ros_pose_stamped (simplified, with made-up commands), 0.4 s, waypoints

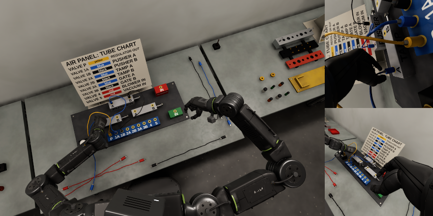R 430 -220 379, -25 35 -90, 82 58 0, 14, tips 12 21 105, 13 58 105, 5 37 62, -8 34 56, -18 33 50. L 529 256 89, 40 59 -71, -81 58 3, 6, tips 13 -26 104, 13 -53 105, 6 -37 63, -9 -33 55, -19 -34 48. Base. Camera 160 -85 1220, 35 -3 -94, -9 -100 -1
right_pose: {position: {x: 0.4304, y: -0.2199, z: 0.3794}, orientation: {x: -0.448, y: -0.867, z: -0.101, w: 0.194}}
right_gripper: {position: 0.0139}
right_thumb: {thumb_x: 0.0124, thumb_y: 0.0207, thumb_z: 0.1046}
right_index: {index_x: 0.0127, index_y: 0.0577, index_z: 0.1054}
right_middle: {middle_x: 0.0053, middle_y: 0.0367, middle_z: 0.0622}
right_ring: {ring_x: -0.0083, ring_y: 0.0339, ring_z: 0.0556}
right_little: {little_x: -0.0178, little_y: 0.0330, little_z: 0.0498}
left_pose: {position: {x: 0.5286, y: 0.2561, z: 0.0888}, orientation: {x: -0.417, y: 0.825, z: 0.186, w: 0.334}}
left_gripper: {position: 0.0065}
left_thumb: {thumb_x: 0.0128, thumb_y: -0.0258, thumb_z: 0.1041}
left_index: {index_x: 0.0130, index_y: -0.0527, index_z: 0.1053}
left_middle: {middle_x: 0.0056, middle_y: -0.0370, middle_z: 0.0627}
left_ring: {ring_x: -0.0086, ring_y: -0.0335, ring_z: 0.0553}
left_little: {little_x: -0.0187, little_y: -0.0338, little_z: 0.0477}
base: {forward: 0.0000, left: 0.0000, turn_left: 0.000}

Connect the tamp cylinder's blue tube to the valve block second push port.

right_pose: {position: {x: 0.4300, y: -0.2202, z: 0.3792}, orientation: {x: -0.448, y: -0.867, z: -0.101, w: 0.194}}
right_gripper: {position: 0.0144}
right_thumb: {thumb_x: 0.0125, thumb_y: 0.0204, thumb_z: 0.1049}
right_index: {index_x: 0.0121, index_y: 0.0583, index_z: 0.1054}
right_middle: {middle_x: 0.0052, middle_y: 0.0366, middle_z: 0.0622}
right_ring: {ring_x: -0.0083, ring_y: 0.0340, ring_z: 0.0554}
right_little: {little_x: -0.0173, little_y: 0.0331, little_z: 0.0490}
left_pose: {position: {x: 0.4552, y: 0.2363, z: 0.1573}, orientation: {x: -0.427, y: 0.841, z: 0.167, w: 0.287}}
left_gripper: {position: 0.0142}
left_thumb: {thumb_x: 0.0122, thumb_y: -0.0208, thumb_z: 0.1049}
left_index: {index_x: 0.0121, index_y: -0.0586, index_z: 0.1053}
left_middle: {middle_x: 0.0056, middle_y: -0.0370, middle_z: 0.0629}
left_ring: {ring_x: -0.0088, ring_y: -0.0337, ring_z: 0.0550}
left_little: {little_x: -0.0177, little_y: -0.0338, little_z: 0.0485}
